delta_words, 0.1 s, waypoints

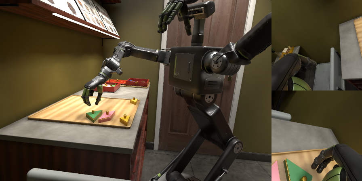R -205 255 829, -7 100 -5, -78 -8 -62, 26, tips 15 26 124, 24 67 125, 6 67 125, -10 40 66, -21 39 60. L 135 -79 630, 0 100 0, 93 0 38, 96, tips 15 12 123, 21 -106 124, 4 -106 125, -13 -107 122, -28 -104 102. Base. Camera 1196, 1 22 98, 100 -4 0

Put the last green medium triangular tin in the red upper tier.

R down 13 near 6 tipaway 0 close 1t500500500m500500500r500501499l500500500 L right 0 tipaway 0 B501500500
